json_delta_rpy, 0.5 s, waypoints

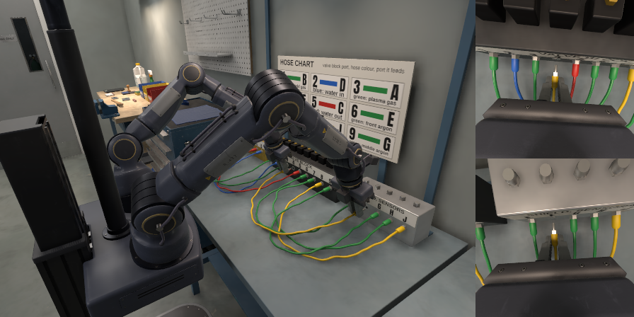R 611 -305 56, 34 0 -94, 0 -100 0, 12. L 610 45 59, 34 0 -94, 0 -100 0, 12. Base. Camera -25 -769 575, 43 81 -41, 87 -49 -7

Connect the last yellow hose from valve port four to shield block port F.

{"right": {"position": {"x": 7.3, "y": -0.1, "z": 2.4}, "grip": 0.00}, "left": {"position": {"x": 9.2, "y": -0.2, "z": -1.0}, "grip": 0.00}}
